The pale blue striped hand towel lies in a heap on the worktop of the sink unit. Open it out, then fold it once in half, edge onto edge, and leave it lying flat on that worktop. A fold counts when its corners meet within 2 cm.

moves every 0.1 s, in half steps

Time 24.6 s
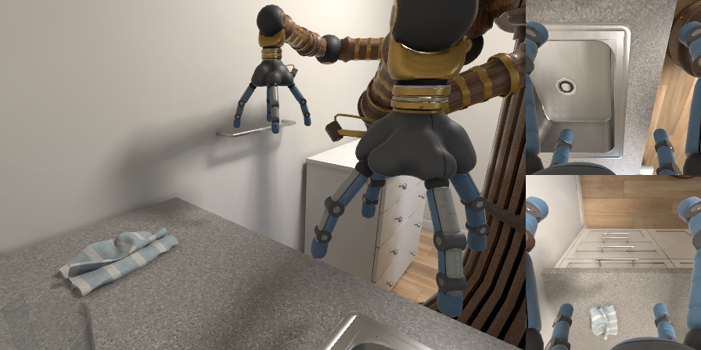C518 R507532486500600500505500400195t500390679i609500679m500609679r391500679e566475571 L547552341500600500495500600195t500610679i610500679m500390679r390500679e577522432

R503498500 L503498500i499500500m500501500r501500500
R501498499499506501500t500506500i494500500m500494500r506500500 L496498502501500501500t500494500i494500500m500506500r506500500
R500498494497514503500t500512500i489500500m500489500r511500500 L485498508502498504500t500488500i489500500m500512500r512500500e493478510
R497500489497524503500t500511500i489500500m500489500r511500500 L472496513502496507500t500489500i489500500m500511500r512500500e488460522
R495502485496534504500t500508500i489500500m500489500r511500500 L460494517503496508500t500491500i489500500m500511500r511500500e486446528
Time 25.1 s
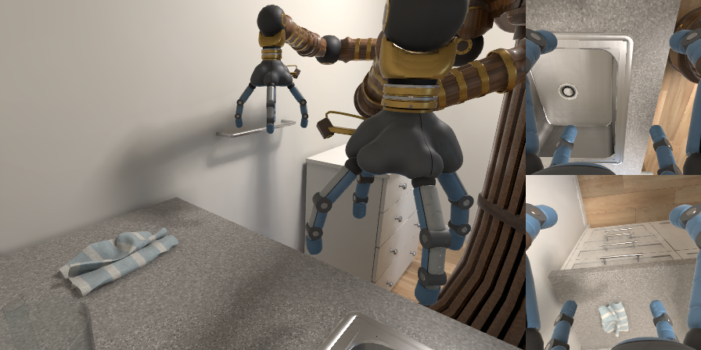C518 R506532484498600498491498400175t500402679i598500679m500598679r402500679e566475571 L542552343496600502493498600175t500598679i597500679m500403679r403500679e576518434

R493502480493546505500t500505500i489500500m500489500r511500500 L447494522503494511500t500494500i489500500m500511500r511500500e484432529
R490500475489556506500t500505500i489500500m500489500r511500500 L435492527505494515500t500495500i489500500m500511500r511500500e485418532
R490502472489560506500t500506500i489500500m500489500r511500500 L429490530506494517500t500494500i489500500m500511500r511500500e486410530
R490504472487560505500t500507500i489500500m500489500r511500500 L428490532505492515500t500493500i489500500m500511500r511500500e488418522
R489504471486560503500t500508500i489500500m500489500r511500500 L428492532505492515500t500492500i489500500m500511500r511500500e495446517
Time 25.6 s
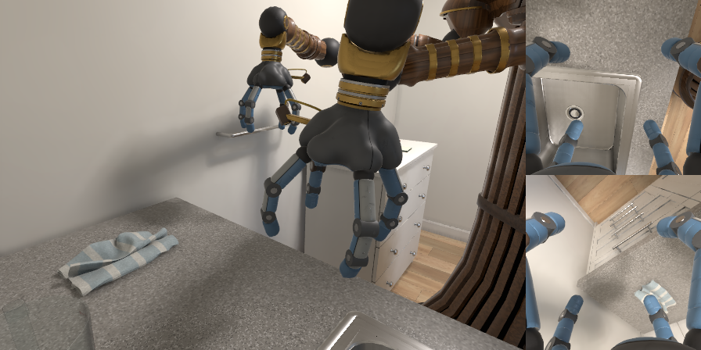C518 R503533477491599491441488420148t500412679i581500679m500581679r419500679e566477569 L522550351483598507487491599148t500587679i580500679m500420679r420500679e572496442

R490502472486560503500t500508500i489500500m500489500r511500500 L426492530506492517500t500492500i489500500m500511500r511500500
R490502472483560504500t500509500i489500500m500489500r511500500 L428492529506492517500t500491500i488500500m500512500r512500500
R489502474482560502500t500509500i489500500m500489500r511500500e497518492 L428492529506494517500t500491500i488500500m500512500r512500500
R489502474482560499500t500509500i488500500m500488500r512500500e495514487 L428492529508494518500t500491500i488500500m500512500r512500500
R490502472482560499500t500509500i488500500m500488500r512500500 L429492530508492518500t500491500i488500500m500512500r512500500
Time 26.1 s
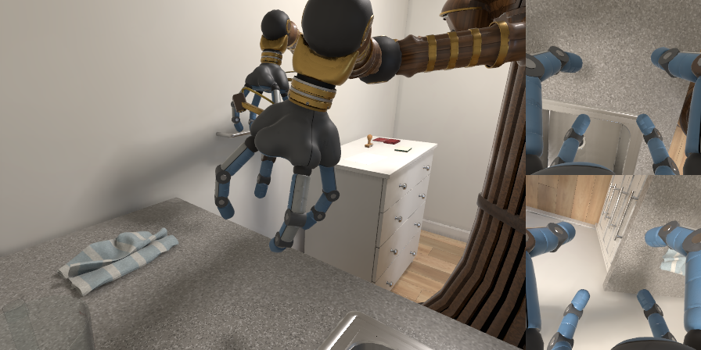C518 R499534469483597484407479469117t500426679i564500679m500564679r436500679e565482568 L501549359469594512482482597116t500573679i563500679m500437679r438500679e571490443

R489502471480560498500t500510500i488500500m500488500r512500500 L428494529508492518500t500489500i488500500m500512500r512500500e497488494
R489502471480558498500t500512500i487500500m500487500r513500500 L428492529508494518500t500488500i487500500m500512500r512500500e497492492
R490504472479558497500t500512500i487500500m500487500r513500500 L428492529508494518500t500488500i487500500m500512500r512500500e498510490
R490504472476558497500t500512500i487500500m500487500r513500500 L428494529509492517500t500487500i494500500m500506500r506500500e498508490
R489502474476558497500t500513500i487500500m500487500r513500500 L428494529509492517500t500487500i495500500m500505500r505500500e497498489
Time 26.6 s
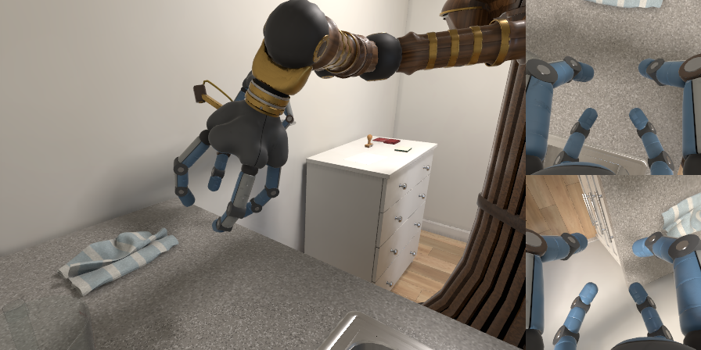C518 R494536461475594476406482528080t500445679i544500679m500544679r456500679e565488566 L479547368455588517479471593081t500554679i547500679m500453679r453500679e571488442

R489502474476558494500t500513499i494500499m500494499r506500499 L428492529509494517500t500498499i497500499m500503499r503500499e497498486
R490502472474556493500t500513499i494500499m500494499r506500499 L429494530509494517500t500492497i484500495m500516495r516500495e497498486
R490504472474556493500t500509500i498500500m500498500r502500500 L429494527509494517500t500496500i499500500m500501500r501500500
R489502471473556491500t500507497i486500495m500486495r514500495 L428494529509494517500t500497501i503500501
R489504471473554491500t500501500i498500500m500498500r502500500 L428494529509494517500t500501501i506500502m500495502r494500502
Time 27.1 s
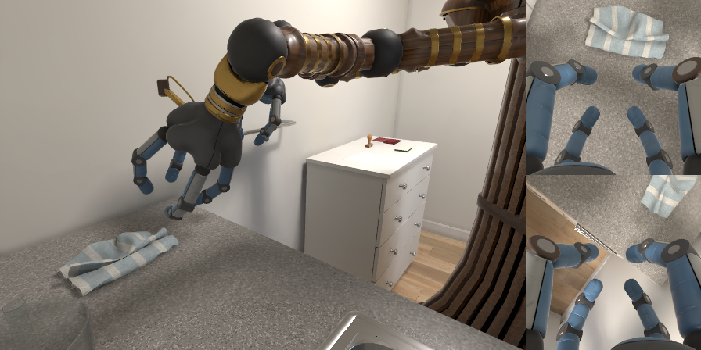C518 R490536453468590469434503575051t500462677i532500677m500532677r468500677e565496562 L458545376443579521478460589070t500547679i543500678m500457679r457500679e570486439

R489504474470554492500t500501500i498500500m500498500r502500500e501536482 L428494529511494518500t500498501i503500501m500497501r497500501
R489504474468554490500t500512496i487500494m500487494r513500494e504538484 L429492527511494518500t500498500
R490502475471550490500t500500501i503500501m500503501r497500501e502534480 L435492527509494517500
R493502478474544490500t500501500i499500500m500499500r501500500 L443494524508494515500i501500500
R495502479478536491500t500496503i510500504m500510504r490500504 L451496521508496512500
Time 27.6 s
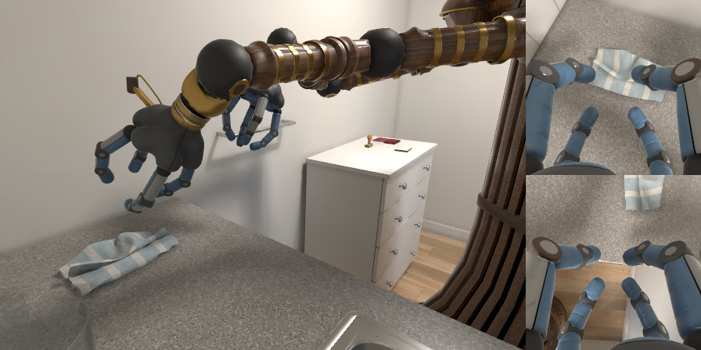C518 R487538446462584463476530592047t500464678i531500677m500531677r469500677e566506558 L438544384432569525480450584069t500545679i544500679m500456679r456500679e568486433

R496500483481530494500 L461496516506496511500
R497500489486524495500 L471498511505496507500
R500500492490516496500 L481498509503498506500
R500498494493510499500 L490498505
hold
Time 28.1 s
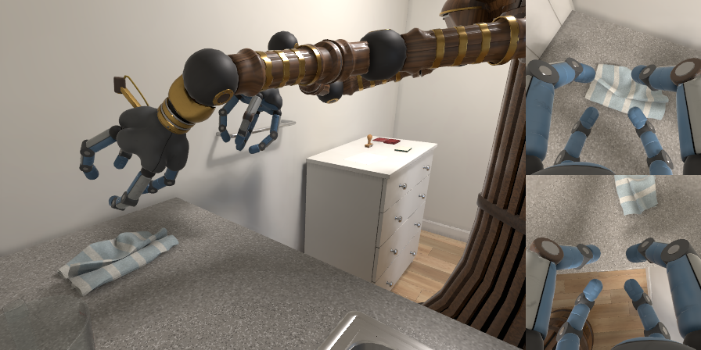C518 R485538443459582461494541591052t500464679i536500679m500536679r464500679e567511556 L431543386428565525480446582069t500545679i545500679m500456679r456500679e567487429

L503498500
L503498500501500501500
hold
hold
hold
hold
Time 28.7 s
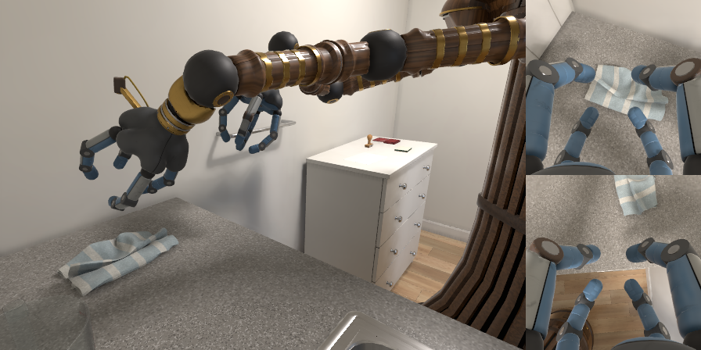C518 R485538443458582461494540591052t500464679i536500679m500536679r464500679e567511556 L431543386428564526481446582069t500545679i545500679m500456679r456500679e567488429

R506496500 L507496498
Le499496489
L504496501
hold
hold
R503500500
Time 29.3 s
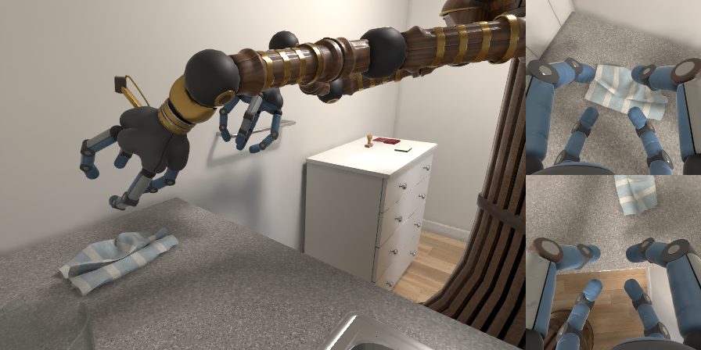C518 R486538443458582461493540591052t500464679i536500679m500536679r464500679e567511556 L432543386428564526481446582070t500545679i545500679m500456679r456500679e567486429

R503508500e497504497 L504508498e498516487
R503524500e497520497 L506524500e498532487
R501538501e498538496 L504540501e498548487
R501550501e500550494 L501548501e499554486
R501556501e503554494 L501554499e498558485
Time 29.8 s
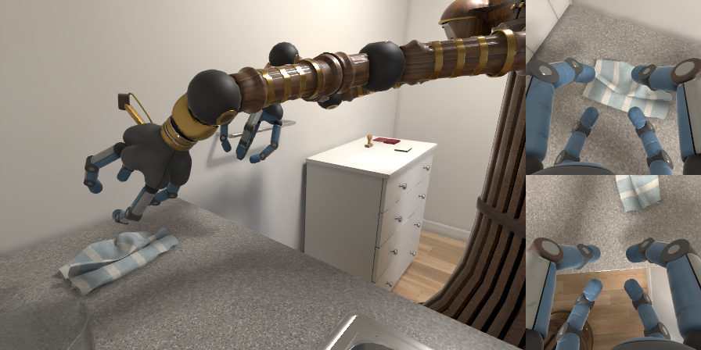C518 R486546443458582461493540591052t500464679i536500679m500536679r464500679e567518556 L432552386428564526481446582070t500545679i545500679m500456679r456500679e567495429

R503548500e500548494 L503546500e499552486
R503540500e500544494 L504540501e498548487
R504536501e500542494 L504536501e498546487
R504530501e497536494 L503528500e498542487
R503516500e497522494 L503514500e498528487
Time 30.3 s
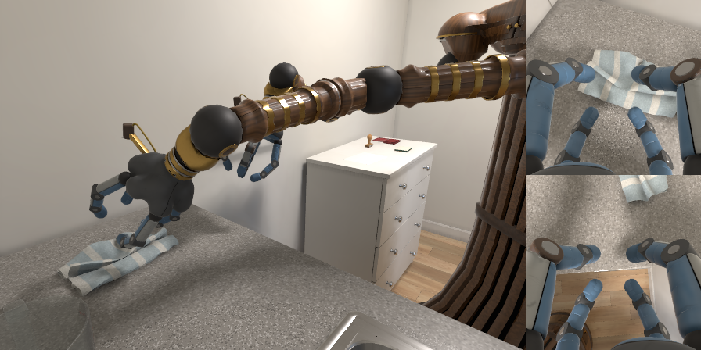C518 R486557443458582461493540591052t500464679i536500679m500536679r464500679e567530556 L432563386428564526481446582070t500545679i545500679m500456679r456500679e567506429

hold
R503496500
hold
hold
L504512501500502500500
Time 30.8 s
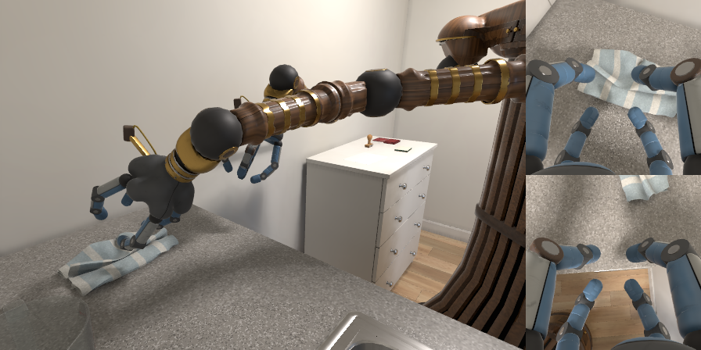C518 R486558443458582461493540591052t500464679i536500679m500536679r464500679e567531556 L432564386428564526481446582070t500545679i545500679m500456679r456500679e567507429

L504526504499506501500
L506540505499508501500
L509552505500510500500
L509558505500510500500
L506556505501508501500
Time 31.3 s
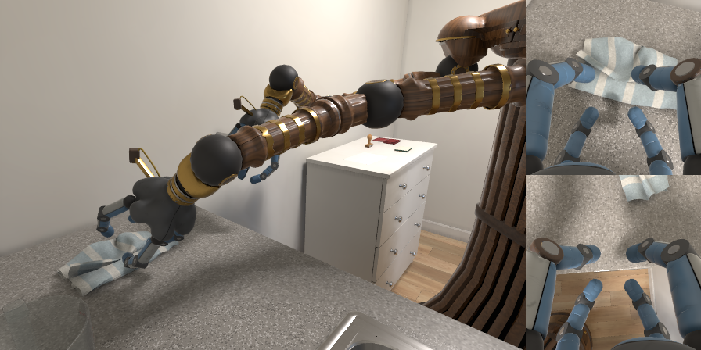C518 R486559443458582461493540591052t500464679i536500679m500536679r464500679e567531556 L433576388430564531487446583070t500545679i545500679m500456679r456500679e568514425

L506550503
L506542503
L506536503
L504528501e497516473
L503520500e497512473
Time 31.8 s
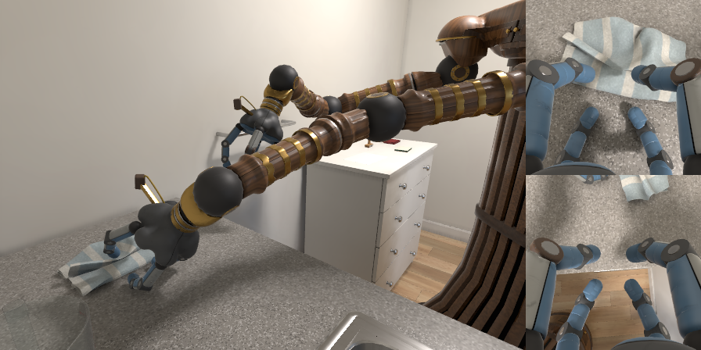C518 R486559443458582461493540591052t500464679i536500679m500536679r464500679e567531556 L433588388430564532489446583070t500545679i545500679m500456679r456500679e568520422

L504512498e498508479
L506508500e499508483
L503506500r498498500
Lm498497501r497498501
Lm497496501r496497501
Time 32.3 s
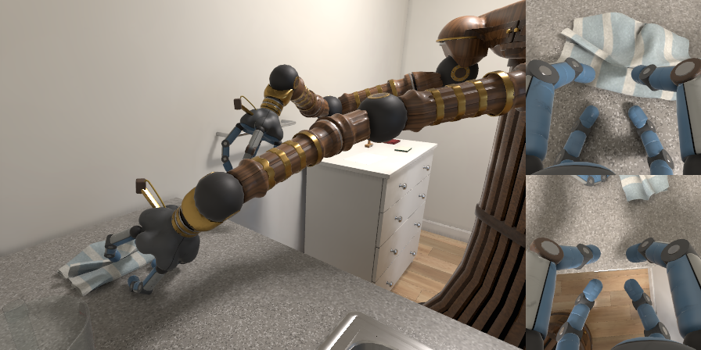C518 R486559443458582461493540591052t500464679i536500679m500536679r464500679e567531556 L433589388430564532488446583067t500545679i545500679m502458678r458502678e568521422

L501500501m497495501
L499484504m496495501r495496501
L495468509m497495501
L484466518m499498500r499499500
L476474527m501501500r501501500
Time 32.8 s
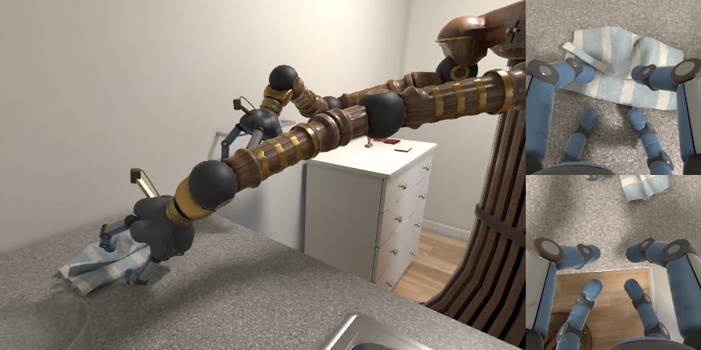C518 R486559443458582461493540591052t500464679i536500679m500536679r464500679e567531556 L430584391430564532488446583072t500545679i545500679m498453679r454499679e568518422

L472484531
L472492531m501502500
L478506524r501501500
L488518516
L498522509
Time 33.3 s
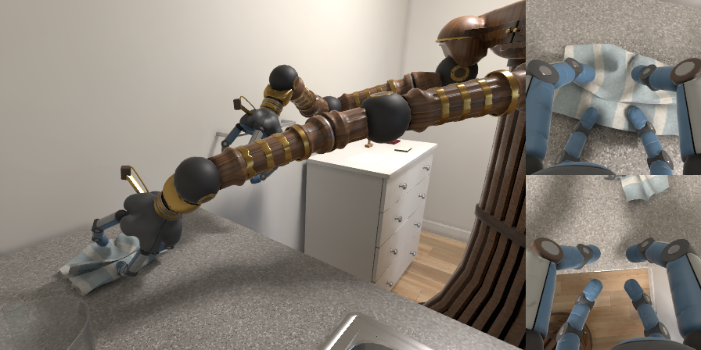C518 R486559443458582461493540591052t500464679i536500679m500536679r464500679e567531556 L423586397431564532488446583070t500545679i545500679m500455679r455500679e567519415

L504518501
L515510498
L527502494
L541498491
L553498489499500499500e502496545
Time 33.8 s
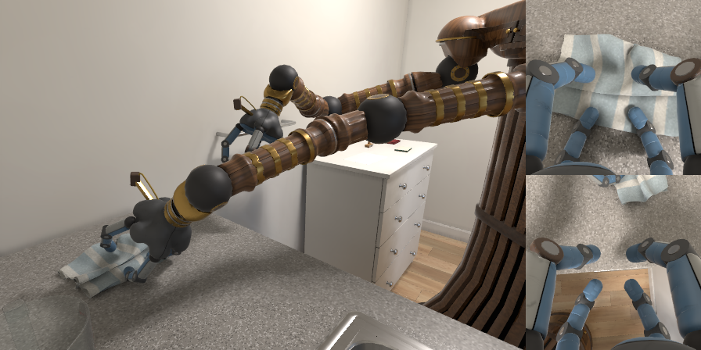C518 R486559443458582461493540591052t500464679i536500679m500536679r464500679e567531556 L429588395430564532489446583069t500545679i545500679m500456679r456501679e568521421

L566498487497502497500
L574498487497504494500
L579500488495506490500
L579498488494506489500
L577498489495508487500
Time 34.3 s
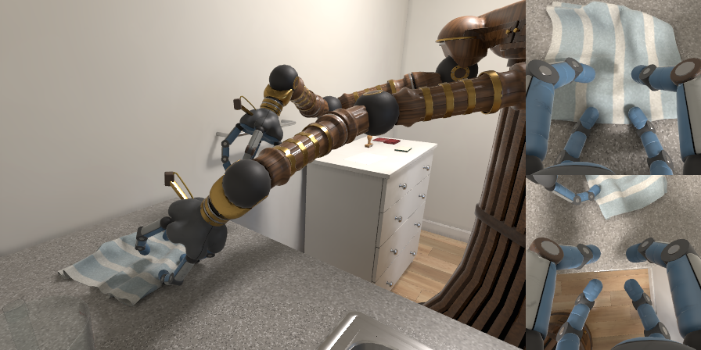C518 R486559443458582461493540591052t500464679i536500679m500536679r464500679e567531556 L449588392435569532489450586069t500545679i545500679m500456679r456500679e571520438

L577500489495510487500e505498518
L579502488494510486500e503498514
L579500488494508486500e505502515
L577498484495508487500e506504514
R503498500 L578500482495508487500e505506510
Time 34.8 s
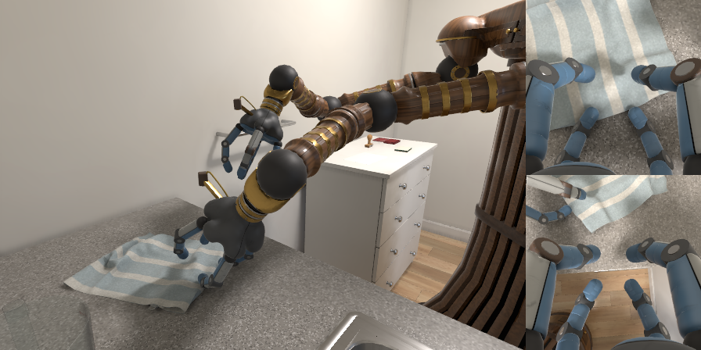C518 R486559443458582461493540591052t500464679i536500679m500536679r464500679e567531556 L471589389445577533491455589069t500545679i545500679m500456679r456500679e574519447

L575500477495508490500
L575500474495508490500
L575500471495506490500
L572500468497506492500
L572500465497506492500e498508490
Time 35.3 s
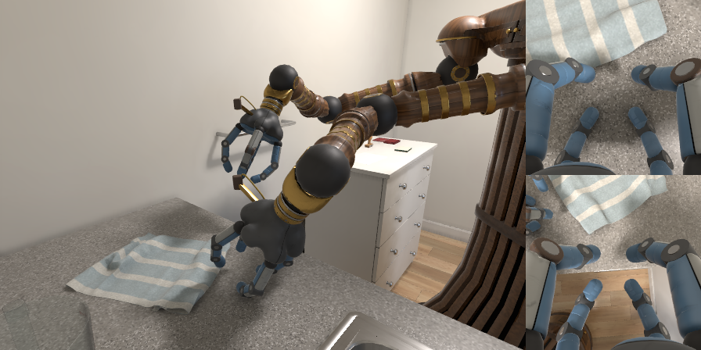C518 R486559443458582461493540591052t500464679i536500679m500536679r464500679e567531556 L491589381452582532493460591070t500545679i545500679m500456679r456500679e576522450

L572500463497506492500e497508486
L570500461497506492500e496512483
L569502460495506490500e496516480
L558500463495506493500e496514480
L548500468497504494500
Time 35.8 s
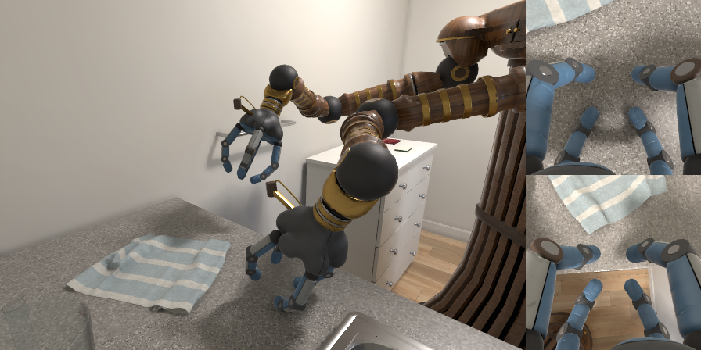C518 R486558443458582461493540591052t500464679i536500679m500536679r464500679e567531556 L508590372458585531495464593070t500545679i545500679m500456679r456500679e575525448

L536498476498502496500
L526500483
L515500492500502497500
hold
hold
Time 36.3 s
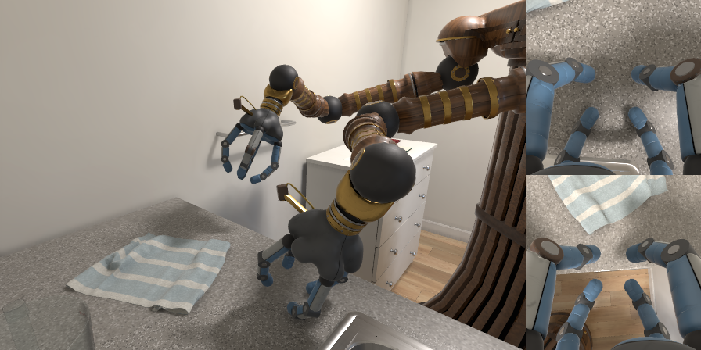C518 R486559443458582461493540591052t500464679i536500679m500536679r464500679e567531556 L513590369460586531495465593070t500545679i545500679m500456679r456500679e575527446

L503498500
hold
L496490502500498500500t500505500i505500500m500494500r494500500
L486476506499496501500t500509500i509500500m500491500r491500500
L467466516500492503500
L445464525500486503500m500495500
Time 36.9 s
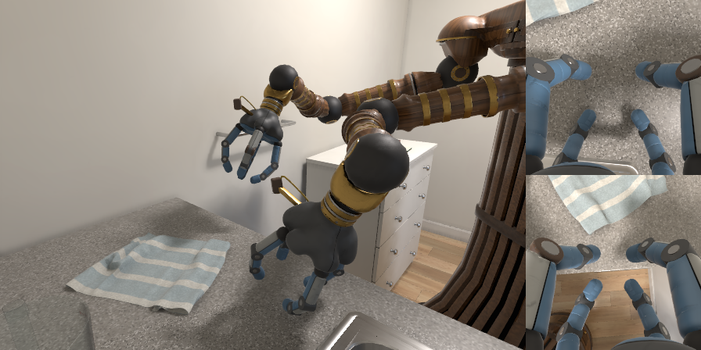C518 R486559443458582461493540591052t500464679i536500679m500536679r464500679e567531556 L509586370459586529492465593085t500553679i552500679m500448679r448500679e575524447

L428472532502482504500
L421484533500480506500e502478518
L421490533500480506500e504480520
L420492535502480507500e503488514
L420494535502478507500e503492511
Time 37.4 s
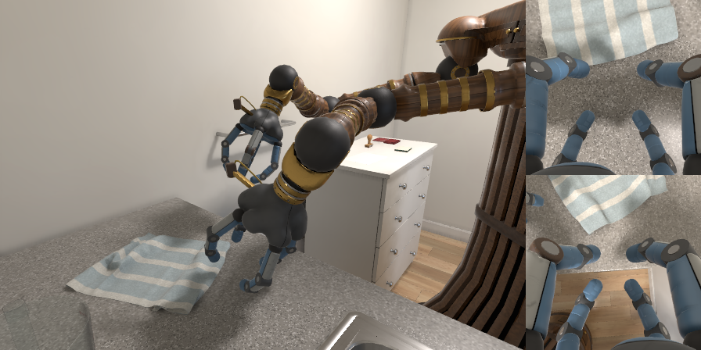C518 R486559443458582461493540591052t500464679i536500679m500536679r464500679e567531556 L487582379451584523477463590088t500554679i554500679m500446679r447500679e575518452

L419496532500478508500e502496507
L424496533502480510500e500498503
L431498532503482508500e500498500
L439504526502484507500e498502496
L451514521502488507500
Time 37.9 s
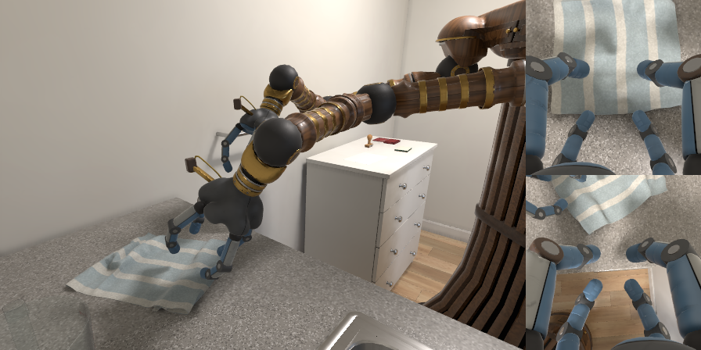C518 R486559443458582461493540591052t500464679i536500679m500536679r464500679e567531556 L466581387444581515464459584088t500554679i554500679m500446679r447500679e576516454

L464522516502490507500
L475526510500492506500
L483524506
L489518503500496503500
L497510503
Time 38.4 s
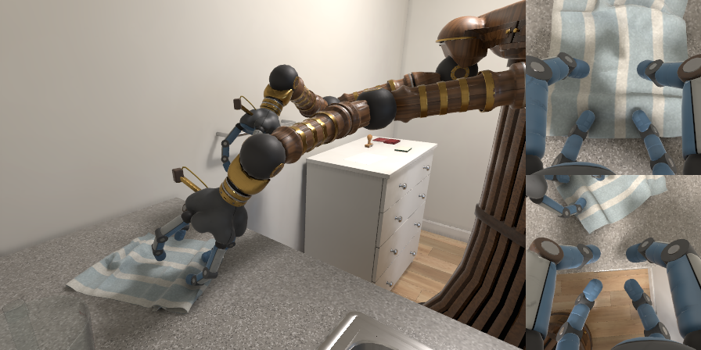C518 R486559443458582461493540591052t500464679i536500679m500536679r464500679e567531556 L458588390440579513460457581088t500554679i554500679m500446679r447500679e576519453

L508504500
L520500496
L528500493501502501500r499499500
L534500493500504500500
L541500488499506499500
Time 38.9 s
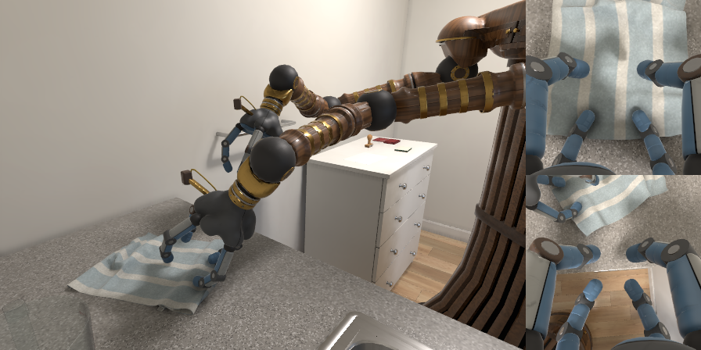C518 R486559443458582461493540591052t500464679i536500679m500536679r464500679e567531556 L463588389440579513461457581087t500554679i554500679m500447679r447500679e577520455

L547500486500510497500e501504499
L554500485500512497500e497500494
L559500483500516494500r498499501
L561500483498518493500
L560502482498518493500
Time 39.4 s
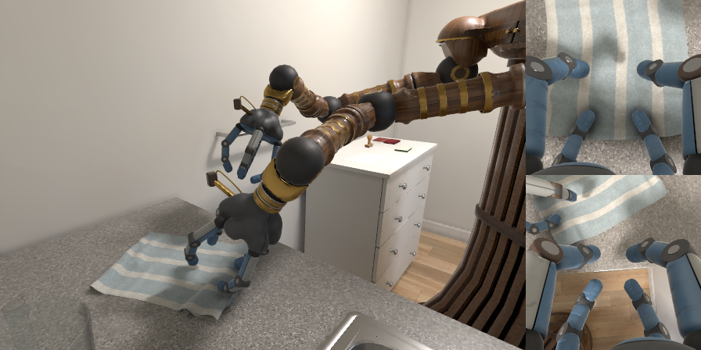C518 R486559443458582461493541591052t500464679i536500679m500536679r464500679e567531556 L478588385444581519470459586087t500554679i554500679m500447679r447500679e578521456

L559502480498518493500r498499500
L558500477498518493500
L557500476498516493500e492506479
L555502475500516494500r497499501e492506476
L557502473500516494500e493510478
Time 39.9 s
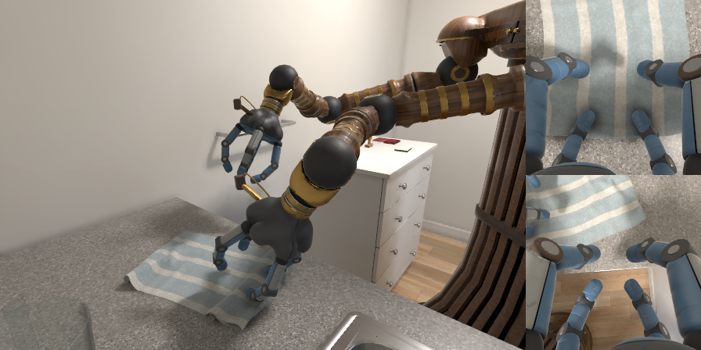C518 R486559443458582461493541591052t500464679i536500679m500536679r464500679e567531556 L493589380452584526482462591087t500554679i554500679m500447679r447500679e577523453

L558502472498516496500e493514475
L555502472498514496500r497498501e493514475
L550500472498512496500
L543502474498512496500
L533502479498510496500r497498500
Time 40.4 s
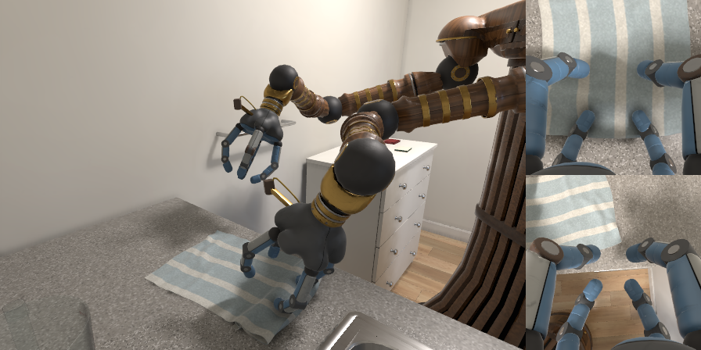C518 R486559443458582461493540591052t500464679i536500679m500536679r464500679e567531556 L508589373458586530493464593087t500554679i554500679m500447679r447500679e576527449

L525502485500506497500
L517500491
L508500494500502500500
hold
hold
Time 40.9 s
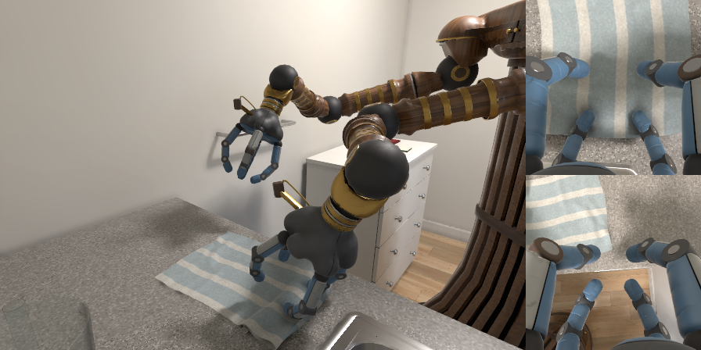C518 R486559443458582461493540591052t500464679i536500679m500536679r464500679e567531556 L511589370460586531495465593087t500554679i554500679m500447679r446500678e576528446

hold
L499486501499498499500t500497500i496500500m500503500r501499501
R501500499 L494470503499496499500t500491500i491500500m500509500r508500500
R500502494500498500500 L485456505500490497500t500488500i488500500m500512500r512501500
R500506492 L476450505500484494500t500488500i487500500m500512500r513501500
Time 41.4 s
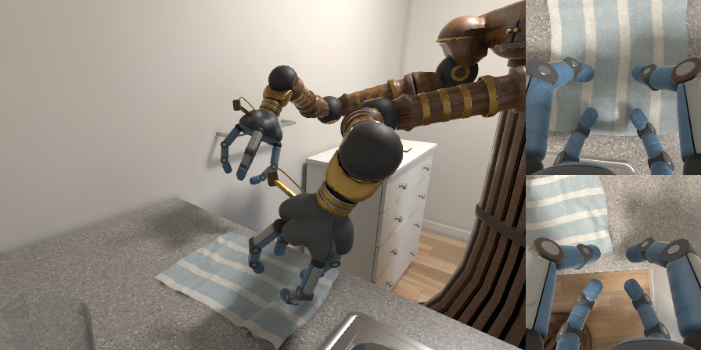C518 R485559442459582460493540591052t500464679i536500679m500536679r464500679e567531555 L509582371460587528489465593068t500543679i544500679m500456679r454500679e575525448

R497512486499496501500 L459456509497472492500t500495500i494500500m500506500r511500500
R496516480499494501500 L447466511497462489500t500495500i494500500m500505500r505500500e501464523
R493518478499494501500 L438476514495458490500t500499499i498500499m500501499r502500499
R492518479499494501500 L438482514495458493500t500492497i488500496m500511496r510500496
R495518479497494500500 L438486514495458493500t500498500i498500500m500502500r502500500
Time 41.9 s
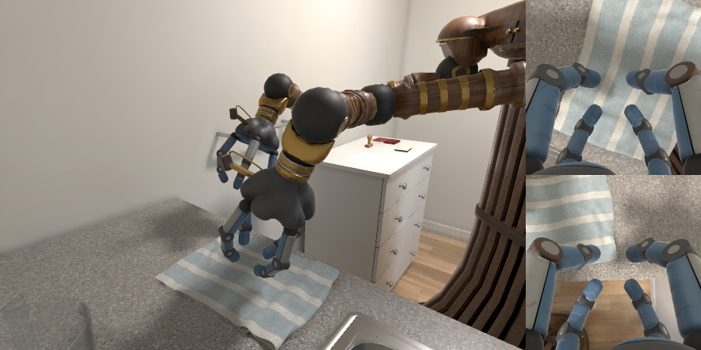C518 R483564436460581457488541590052t500464679i536500679m500536679r464500679e566533551 L493575373462592512454470584049t500535677i533500677m500466677r466500677e576517453

R495516479499494501500 L437488513496456496500t500496499i493500498m500507498r507500498
R493516478499494501500e496500480 L438492514496456499500t500489496i484500493m500516493r516500493
R493516478499494501500 L440496516494456500500t500502501i503500501m500498501r498500501
R495516479499494501500 L438498514494456500500
R495518479499494501500 L438500514494456503500m500489505r489500505e497504492
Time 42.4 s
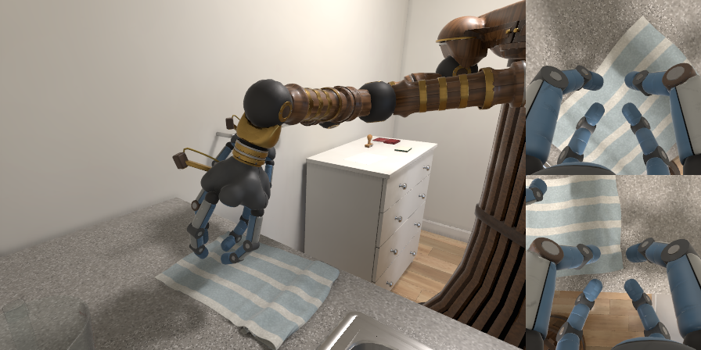C518 R481569430463581454482542589052t500464679i536500679m500536679r464500679e566534547 L475574376463593493423474558049t500535678i533500678m500467678r467500678e576515455

R493518478499496501500 L440502513495456506500e494506486
R493518478499496501500 L438504514495458506500e495508482
R493518478499494501500 L440506513493458507500
R493516480499494501500 L440508513493458510500
R495514482497496503500 L445510512495462512500
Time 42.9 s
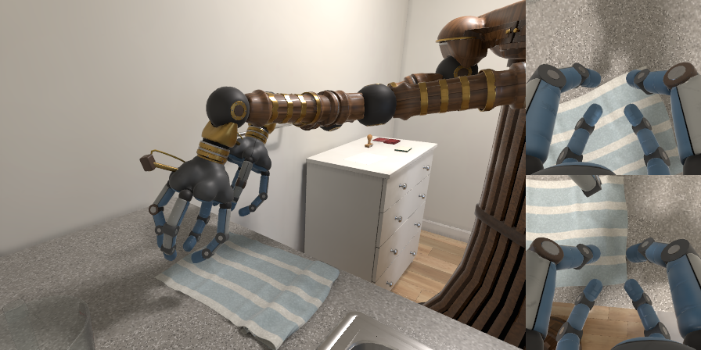C518 R478575424464580451478543587052t500464679i536500679m500536679r464500679e566536541 L458576379465590474407472525053t500536679i536500679m500464679r464500679e574516450

R498512482497496503500 L454510512496468510500
R497510486499496501500 L464510507496474510500
R497508489 L472510507498478509500
R500506492500498500500 L479506505499484507500
R503504494 L486502503497490506500
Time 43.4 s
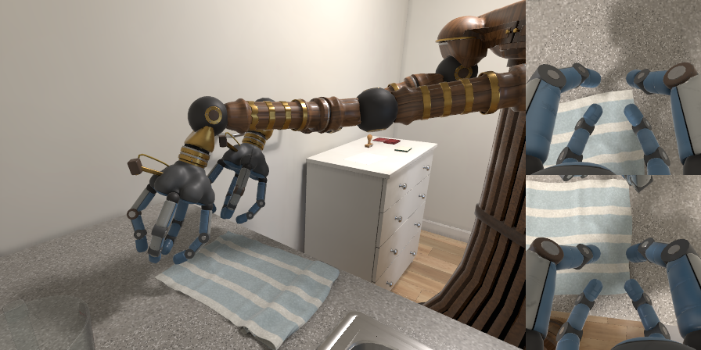C518 R477578421465579450475544586052t500464679i536500679m500536679r464500679e566537538 L449578380466587464406466505053t500536679i536500679m500464679r464500679e572519442

R503500497 L494500500499494504500
hold
hold
hold
R503522500 L500522500500502500500
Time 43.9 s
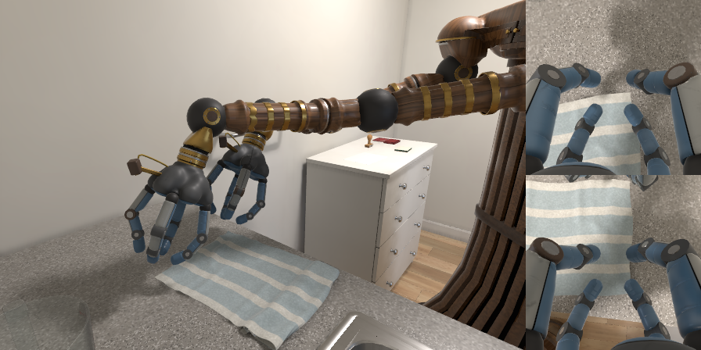C518 R477578421465579450475544586052t500464679i536500679m500536679r464500679e566537537 L448579380466586463407465504053t500536679i536500679m500464679r464500679e572519441

R503546500e508520491 L497546500
R501552499499502501500e508520494 L499552499500502500500
R500540503 L501540499
R504530501 L503528500
R504518501 L506518500
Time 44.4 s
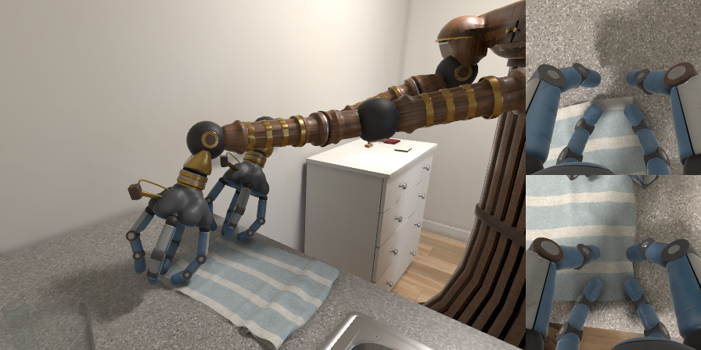C518 R477590421465579450475544586052t500464679i536500679m500536679r464500679e568542537 L447591380466587463406465505053t500536679i536500679m500464679r464500679e572524437

R503508500 L506508500
Rt500503500i498500500m500498500r502500500 Lt500497500i498500500m500502500r501500500
R503502500t500503499i496500499m500497499r504500499 L504502501t500497499i496500499m500504499r503499499
R504502501t500502500i499500500m500499500r501500500 L506502503t500498500i499500500m499501500r501499500
R504502504 L507502504t500499500i499500500m499500500r500499500
